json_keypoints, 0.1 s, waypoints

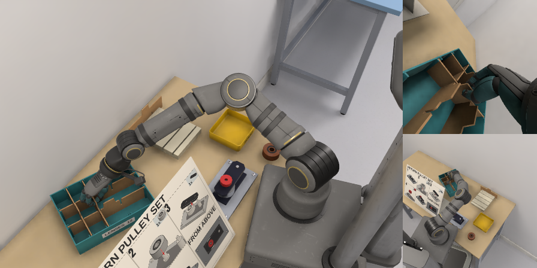R 614 149 930, 20 1 -98, 60 79 13, 1, tips 13 33 103, 17 47 105, 3 47 104. Base. Camera 170 670 1981, 16 -62 -77, -96 -27 1
{"arm": {"points": [590.4, 147.7, 1047.4, 607.7, 140.6, 928.4, 620.4, 157.5, 931.1], "thumb": [12.9, 33.3, 103.0], "index": [17.1, 47.4, 104.7], "middle": [3.1, 47.3, 104.2]}, "base": [0.0, 0.0, 0.000]}

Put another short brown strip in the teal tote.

{"arm": {"points": [590.6, 148.3, 1046.6, 607.2, 139.6, 927.4, 621.9, 159.0, 930.6], "thumb": [13.0, 31.6, 103.0], "index": [17.3, 49.1, 104.7], "middle": [3.2, 49.9, 104.1]}, "base": [0.5, -0.1, 0.000]}
